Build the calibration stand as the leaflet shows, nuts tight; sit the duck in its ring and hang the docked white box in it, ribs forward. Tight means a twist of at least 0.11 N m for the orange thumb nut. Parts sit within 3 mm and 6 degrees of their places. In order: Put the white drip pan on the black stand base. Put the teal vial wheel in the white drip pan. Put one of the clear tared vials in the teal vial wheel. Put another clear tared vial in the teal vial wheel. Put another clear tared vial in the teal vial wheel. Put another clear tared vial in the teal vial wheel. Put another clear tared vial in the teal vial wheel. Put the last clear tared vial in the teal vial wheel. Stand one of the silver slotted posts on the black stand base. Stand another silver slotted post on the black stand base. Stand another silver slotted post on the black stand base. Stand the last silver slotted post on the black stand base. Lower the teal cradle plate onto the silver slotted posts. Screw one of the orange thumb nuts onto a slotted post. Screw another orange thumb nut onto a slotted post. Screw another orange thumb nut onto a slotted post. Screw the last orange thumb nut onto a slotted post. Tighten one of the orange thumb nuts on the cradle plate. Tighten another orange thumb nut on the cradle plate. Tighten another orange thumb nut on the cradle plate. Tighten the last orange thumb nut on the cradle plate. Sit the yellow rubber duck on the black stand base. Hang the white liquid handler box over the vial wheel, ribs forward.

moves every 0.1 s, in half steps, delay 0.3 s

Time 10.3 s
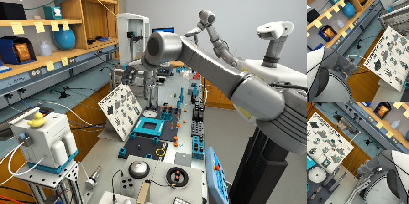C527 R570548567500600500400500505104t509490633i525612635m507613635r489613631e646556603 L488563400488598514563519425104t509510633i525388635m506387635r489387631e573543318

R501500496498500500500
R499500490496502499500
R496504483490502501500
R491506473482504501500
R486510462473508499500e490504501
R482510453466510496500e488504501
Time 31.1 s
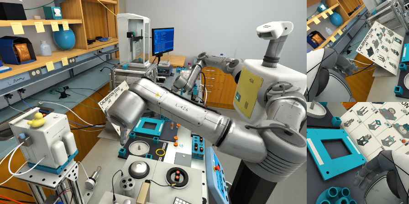C527 R531655531500600500404500471036t514525633i524576635m506578635r488581631e613576600 L471595377489597523544526414104t509510633i525388635m506387635r489387631e569562317

R502542501
R502542501
R500538502e493524496
R500530502
R502518500
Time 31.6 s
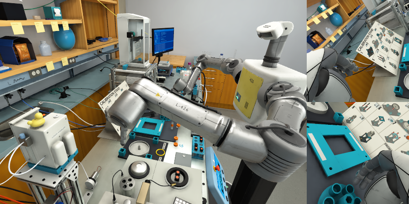C527 R531662531501600500404501471042t514522634i525580635m506579635r488581631e612580599 L471595377489597523544526414104t509510633i525388635m506387635r489387631e569562317

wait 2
R502498501
Rt500501500i500499500m500499500r500498500
Rt501505500i500496500m500495500r500495500
Rt501508500i500492500m500492500r500492500
Rt502510500i500490500m500490500r500490500
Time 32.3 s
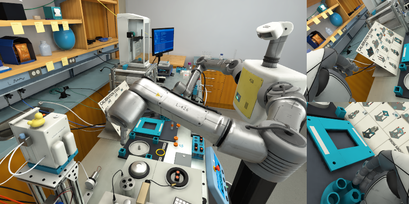C527 R531668531500600500404500471042t514522634i525580635m506579635r488581631e612584598 L471595377489597523544526414104t509510633i525388635m506387635r489387631e569562317

Rt502510500i500490500m500490500r500489500
Rt501505500i500496500m500495500r500495500
Rt499495500i500495500m500496500r500496500
Rt500503499i500497499m500499499r500496500
Rt501515496i499492497m500497498
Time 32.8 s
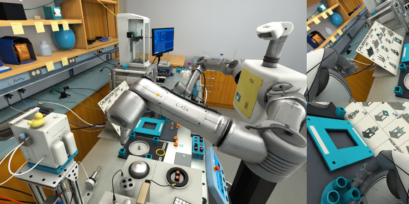C527 R531668531500600500404500471018t516533634i525568635m506566635r488567631e612584598 L471595377489597523544526414104t509510633i525388635m506387635r489387631e569562317

Rt501517495i499493497
R502494500t500509498i499494498m500499500
R501470498t500510497i499490497m500498499r500498500
R498446490t500512496i498488496m500496499
R486442462t501516495i498487496r500499500
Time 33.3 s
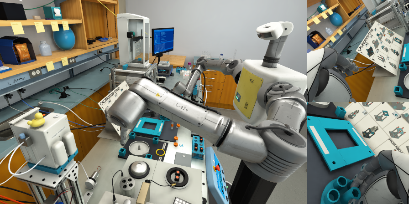C527 R531668531500600500404500471014t516535633i525567635m506564634r488563631e612584598 L471595377489597523544526414104t509510633i525388635m506387635r489387631e569562317

R473456433t501517495i498487496
R460474409t501520493i498485495m500496498e416530461
R454484398500502500500t501522492i498484494m500495498e405538450
R453490394t501523491i498483493e402542440
R453492396t501524491i497481493m500494498r500499500e407542433
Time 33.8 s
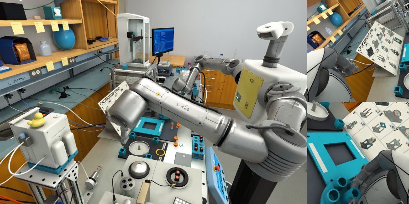C527 R527657522500600500404500471013t516536633i525567635m506563634r489561631e607582597 L471595377489597523544526414104t509510633i525388635m506387635r489387631e569562317

R456492398t501524491m499493497e411538428
R455490396t501524491e411532419
R453492396t501524491i498482493e417526416
R451492397t501523491m500495498e422522411
R450490401500502502500t501523492i498483494e427516407
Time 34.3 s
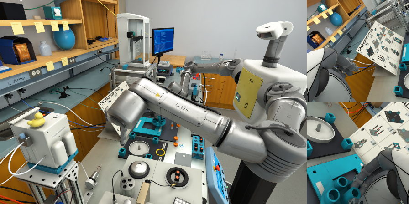C527 R514655495501600500404501472012t516536633i524566635m506561634r489560631e583591582 L471595376489597523544526414104t509510633i525388635m506387635r489387631e569562317

R451490405t501522492e436512409
R451484405t500521493e442508409
R454482407t500519493i497484494m500495498e445502407
R452480409499502502500t500518493m500496498e451498405
R448482410t500518494i498485494e456496402
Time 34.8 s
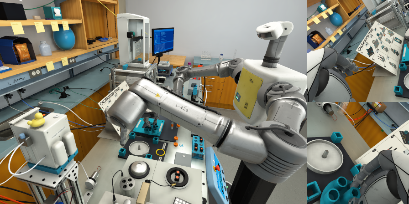C527 R501654469501600501404501473012t516536633i526566636m506562634r489560631e564596560 L471595376489597523544526414104t509510633i525388635m506387635r489387631e569562317

R448490410t500517495i498485495e462496398
R454504415t500519494
R468522440t500520493
R484534471t500519494
R497526495t499518494
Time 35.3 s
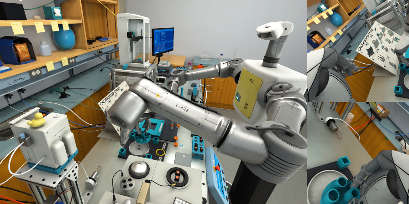C527 R487651445501600501404501473012t516535634i525566635m506561634r489560631e551595535 L471595376489597523544526414104t509510633i525388635m506387635r489387631e569562317

R502510501t499517494m500497499
Rt499517495i498486495
Rt499516495
Rt499516495
R502502508494490501500t499515495
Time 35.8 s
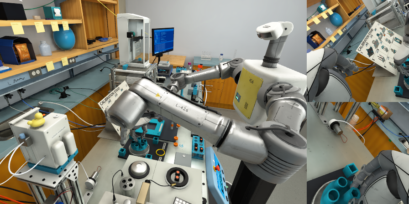C527 R484656438500600500404500473012t516535634i525566636m506561634r489560631e550598525 L471595377489597523544526414104t509510633i525388635m506387635r489387631e569562317

R503508514490480502500t498515495i498487496
R502512514492484502500t498515495
R502512508t498515496
R502512501498498500500t498514496
R504512499t498514496i497488496m500498499
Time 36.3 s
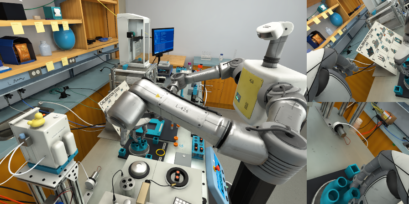C527 R484658439499600496406498465012t516535634i526566636m506562634r489560631e551600528 L471595376489597524544526414104t509510633i525388635m506387635r489387631e569562317

Rt498513496i498490496
Rt498512496i498491496
R501498504t498511496i498490496m501499499
Rt498513496i498489496
Rt499519494i498486495m500497499
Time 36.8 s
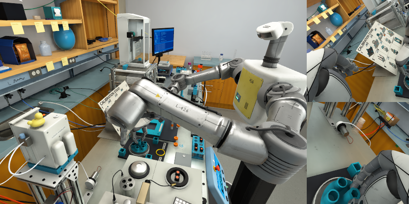C527 R484661439499600495407498464013t516535634i525566636m506561634r489560631e552602529 L471595376489597524544526414104t509510633i525388635m506387635r489387631e569562317

R502506501t499523492i498484494m500496498
R502516501500500498500t499523492m500495498
R502522501499502496500t499523492i497483494r500499500
R501518504t499522492
R501510504t499521492
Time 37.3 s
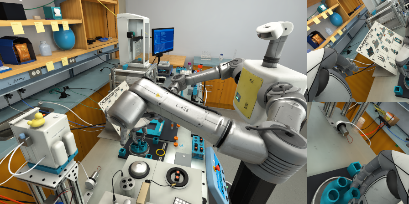C527 R484662439499600495407498464012t516535634i526566635m507561634r489560631e552602529 L471595376489597523544526414104t509510633i525388635m506387635r489387631e569562317

R502502501500500500500t498519494i498485495
Rt498517494i498486495e496494493
R502498501t498517495m499496499
Rt498515495i498488496m499497499
Rt498511497i499491497m500498499
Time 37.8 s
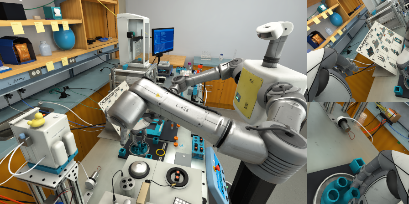C527 R483665439501600495406499465012t516535634i525566636m507561634r489559631e553604528 L471595376489597523544526414104t509510633i525388635m506387635r489387631e569562317

Rt499504499i500497499m501500500
Rt500500499i500501500m501500500
Rt500500499m500501500r500501500
Ri499501500r500502500
Rt500499500m500502500r500502500
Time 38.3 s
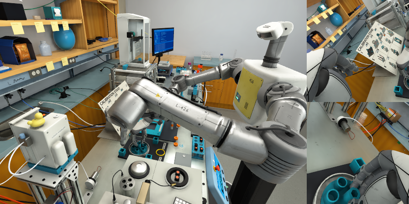C527 R483666439501600495406499465014t516534634i526567636m507562634r489559631e552604528 L471595376489597523544526414104t509510633i525388635m506387635r489387631e569562317

Rt500497500i500503500m500503500r500504500
Rt499493500i500506499m500509500r500508500
Rt499492501i500508500m500512501r500510500
Ri500506500r500511500
Rr500509500
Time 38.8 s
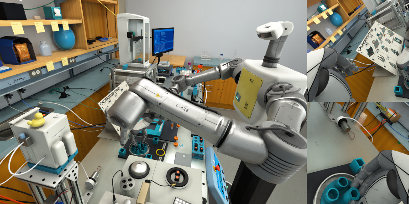C527 R483666439501600495406499465020t515531634i525570636m507565634r489563631e552604528 L471595376489597523544526414104t509510633i525388635m506387635r489387631e569562317

Rm500502500
hold
hold
R502494501
R505472503
R505452503
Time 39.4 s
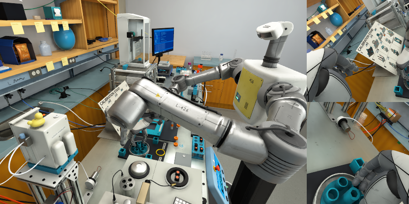C527 R483666439501600495406499465036t514524635i525577636m507576635r488577631e552604528 L471595376489597523544526414104t509510633i525388635m506387635r489387631e569562317

R505460503
hold
hold
hold
Ri500502500m499499500
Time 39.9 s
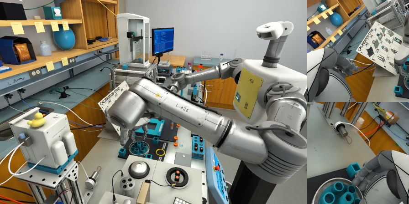C527 R484659439501600495406499465036t514524635i525577636m507577635r488577631e552600529 L471595376489597523544526414104t509510633i525388635m506387635r489387631e569562317

Rt498492501i498510502m499491496r500494498
Rt497480501i496523502m499474475r499479485
Rt495471499i493528499m500474459r500468464
Rt496475497i494522496m502486460r501475451
Ri496511497m501498477r501490463
Rm500498491r500501482
Rm500499493r501501492
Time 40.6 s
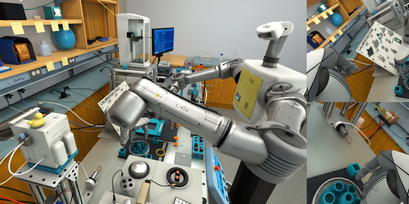C527 R484659439501600495406499465055t511504636i521601637m506551608r488553612e551600529 L471595376489597523544526414104t509510633i525388635m506387635r489387631e569562317

hold
R515490519500498500500t501506501i500497501
R535478549500494500500t502510501i500494501r500500499
R556476574502492500500t502512501i500491501e522482585
R568486588502492500500t502511500i500490500e530484595
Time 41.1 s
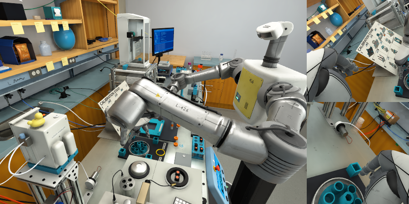C527 R484659440501600495406499465073t509490633i517612634m506547581r489544572e551600529 L471595376489597523544526414104t509510633i525388635m506387635r489387631e569562317

R571496591502492500500t502510500i500491500e539488595
R570502590502492500500t502510500i500491500e546494592
R570504588501492498500t502510500i500490500e551492588
R569506586501492498500t502510500i500489500e555488585
R570502588501492498500t501509500i499490500e558482584
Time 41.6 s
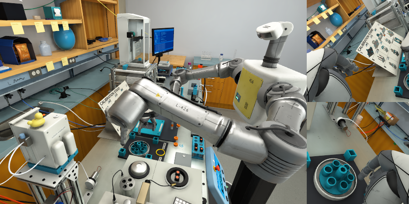C527 R497656457500600496409499460050t511507634i517598636m506547580r490543571e558598550 L471595377489597523544526414104t509510633i525388635m506387635r489387631e569562317

R568500590502492500500t501508500i499490500e564478583
R569500592500492500500t501507500i500490499e570474579
R571500591500492498500t501506500i500494499
R572498589501492498500t500501500i500495500
R574494589502492500500i500500501
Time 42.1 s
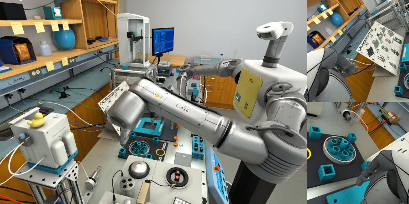C527 R514656479500600498412499453027t514522634i516582636m506547580r490543571e574595572 L471595376489597524544526414104t509510633i525388635m506387635r489387631e569562317

R574492587502490500500t500506499i501493499m500500499r500500499
R575492586501490498500t500501500i500498500m500500501r499500500
R575492584501492498500t500502499i500496499m500500501
R575492584502492500500t500499500i499502500r500500501
R575494584502492500500
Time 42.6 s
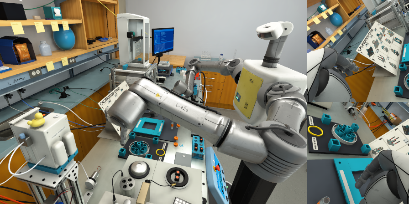C527 R531655501500600499415499447018t515527634i517574636m507547580r490544571e596586591 L471595376489597523544526414104t509510633i525388635m506387635r489387631e569562317

R573496585500492500500t500499501
R560504574500494498500
R544516551
R526520529
hold
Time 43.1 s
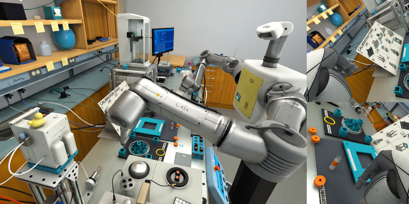C527 R550654522499600500419499441017t515528634i516574635m507547580r489543572e621570602 L471595377489597523544526414104t509510633i525388635m506387635r489387631e569562317

hold
hold
hold
hold
hold
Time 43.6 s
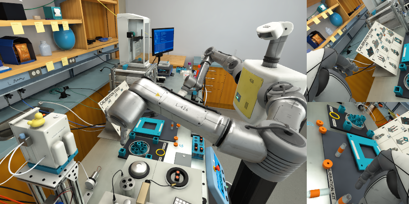C527 R556657530500600500420500440017t515527634i516574635m507547580r489543572e628566603 L471595377489597523544526414104t509510633i525388635m506387635r489387631e569562317

R502500500
hold
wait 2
R503516497
R503534497
R502540500e483534498
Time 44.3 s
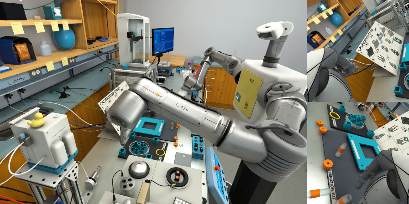C527 R556657530501600500420500440017t515527634i516574635m507547580r489543572e628566603 L471595377489597523544526414104t509510633i525388635m506387635r489387631e569562317

R500534500500498502500e485524498
R500520500e491518498
hold
hold
hold
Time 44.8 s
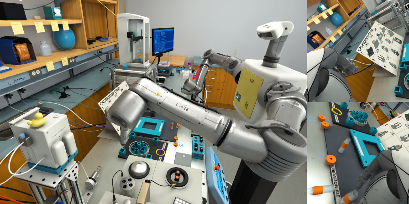C527 R556664529500600500420500440017t515527634i516574635m507547580r489543572e626571603 L471595377489597523544526414104t509510633i525388635m506387635r489387631e569562317

Rt501502500
Rt501506500i500496500
hold
Rt501505500i500496500
Rt501504500i500496500
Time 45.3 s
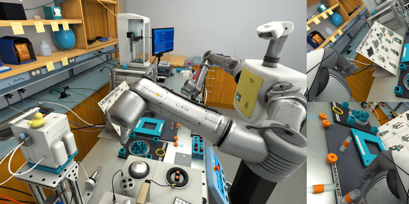C527 R556665529500600500421500439016t515528634i516574635m507547580r489543572e626572603 L471595376489597523544526414104t509510633i525388635m506387635r489387631e569562317

Rt501504500i500496500
Rt501504500i500496500
Rt500504500i500496500
Rt500502499i500498499
Rt500506498i501494498m500500498r500500498
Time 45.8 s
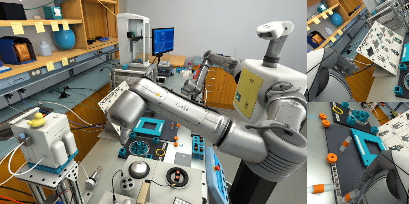C527 R556665529500600500421500439005t516536634i517568635m507547580r489543572e626572603 L471595377489597523544526414104t509510633i525388635m506387635r489387631e569562317

Rt501510497i502490497m500500496r500500497
Rt501511497r500500497
R502494500t501511497i501490497m500500497r500500497
R500474494t501511497m500500497r500500497
R492452484500498500500t501511497m500500497r500500497
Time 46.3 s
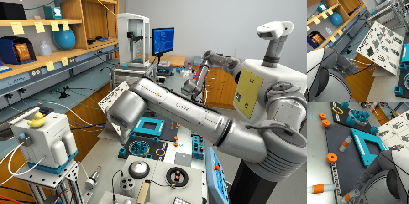C527 R556665529500600500421500439003t516537634i517566635m507547578r489544570e626572603 L471595377489597523544526414104t509510633i525388635m506387635r489387631e569562317

R470454456500492500500t501511497m500500497r500500497
R449468428500486500500t501511497i502489497m500500497r500501497
R434480410500484500500t501511497m500500497r500501497
R431482406500484500500t501511497m500500497r500501497
R428482405500484500500t501511496m500500497r500501498e383524453
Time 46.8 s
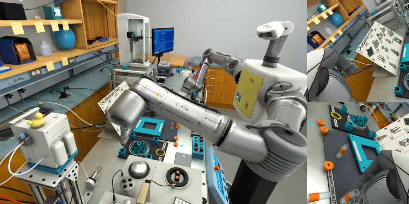C527 R553658526500600500422500438002t516538634i517566635m507548574r489544565e623569602 L471595377489597523544526414104t509510633i525388635m506387635r489387631e569562317

R429482407500484502500t500511496m500501497e385514447
R429484407500484502500t500510496r500502499
R431484408500484502500t500510497
R433482406500484500500t500511497
R437480405499484502500t500511497
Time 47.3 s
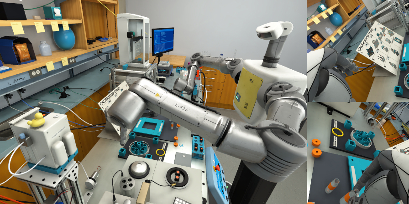C527 R535654502501600500432500427002t517538634i517566635m507548569r489545561e595576593 L471595377489597523544526414104t509510633i525388635m506387635r489387631e569562317

R439482404499484502500t501511497
R439484406500484502500t501511497
R436484403500484502500t501511496e421480407
R436484403499486502500t501511496
R438484402499486502500t501511496
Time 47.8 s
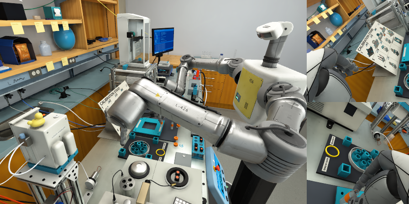C527 R517650477501600500443501418003t516538634i517565635m507549568r489547560e571577574 L471595376489597523544526414104t509510633i525388635m506387635r489387631e569562317

R440490404498484500500t501511497
R443500407498484500500t501510497
R450512416499488502500t501511497
R468532446499494502500
R487544481
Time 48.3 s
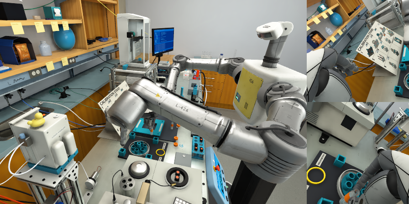C527 R500647452501600500455501410003t517538634i517565635m507549568r489547560e552572549 L471595376489597523544526414104t509510633i525388635m506387635r489387631e569562317

R499534504500500502500
hold
hold
R504498501499500502500
Re499498496
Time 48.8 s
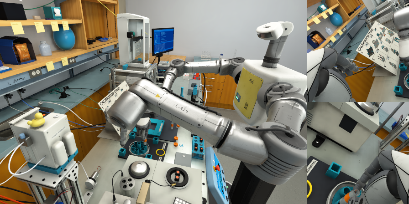C527 R492655439501600500461501408003t517538634i517565635m507549568r489547560e547577534 L471595376489597523544526414104t509510633i525388635m506387635r489387631e569562317

hold
hold
hold
R503498503
R503500503498500500500
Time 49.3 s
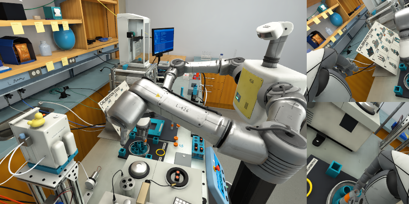C527 R492655439500600500461500408003t517538634i517565635m507549568r489547560e547576534 L471595376489597524544526414104t509510633i525388635m506387635r489387631e569562317

R501504504494500500500
R499508504494500500500
R499510504
R502512501
R504516501
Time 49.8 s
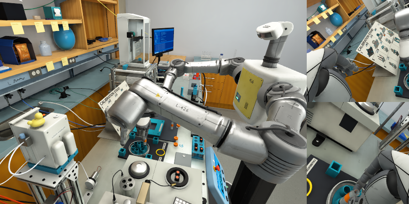C527 R492655440500600498461498408003t517538634i517565635m507549568r489547560e547577535 L471595376489597523544526414104t509510633i525388635m506387635r489387631e569562317

R504520501
R502522501
R502516501
hold
R505500503
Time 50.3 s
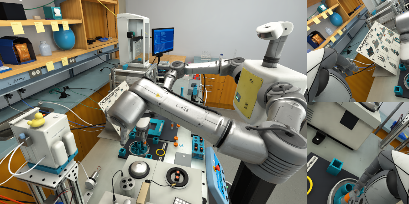C527 R492660440500600497461497408003t517538634i517565635m507549568r489547560e548581534 L471595376489597523544526414104t509510633i525388635m506387635r489387631e569562317

hold
hold
hold
hold
R503498503
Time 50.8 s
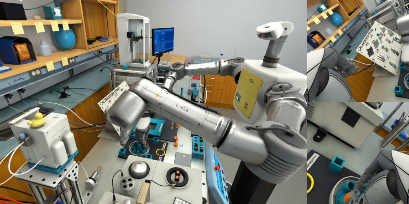C527 R492662440500600497461497408003t517538634i517565635m507549568r489547560e548582534 L471595376489597523544526414104t509510633i525388635m506387635r489387631e569562317

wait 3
Rt501505498i501495498
Rt500501500i500499500
Rt500499500i500501500
hold
Rt500499500i500501500
Rt500499500
Rt499495500i499505500m500500501
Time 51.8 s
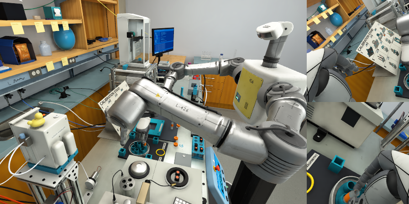C527 R492662440500600497461497408005t516537634i517567636m507549568r489547560e548582534 L471595376489597523544526414104t509510633i525388635m506387635r489387631e569562317

Rt499493500i499505500m500500502r500498505
Rm500499507
Ri500501500m500499505r500499506
Rm500499507r500499506
Rm500500506
R505484503m500500505r500499503
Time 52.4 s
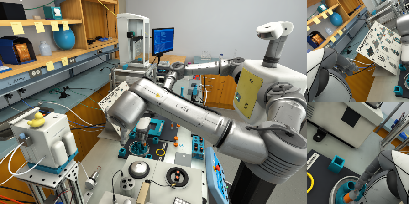C527 R492662440500600497461497408014t515530634i516573636m507548571r489545564e548582534 L471595376489597523544526414104t509510633i525388635m506387635r489387631e569562317

R507458504
R524446521
R554452544r500500501
R580470564500498502500
R591486574501498504500m500500501e539492587
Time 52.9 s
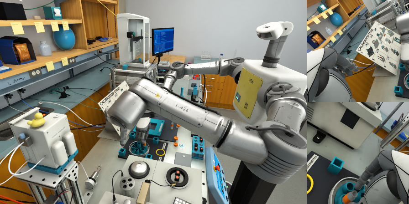C527 R492659440500600497461497408015t515529634i517573636m507547579r489544571e548580535 L471595376489597523544526414104t509510633i525388635m506387635r489387631e569562317

R591496574503496505500e544498584
R589502574503494505500
R588506577504494507500
R589508581504494507500
R587512581504492507500
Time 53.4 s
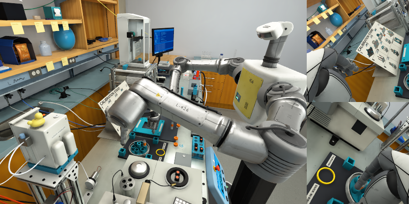C527 R510651455496600498462497407015t515529634i517573636m507547580r489544572e557577556 L471595377489597523544526414104t509510633i525388635m506387635r489387631e569562317

R585516582506492507500
R583520582506494507500
R583520582504494507500
R583522582504494507500
R581524585506494507500
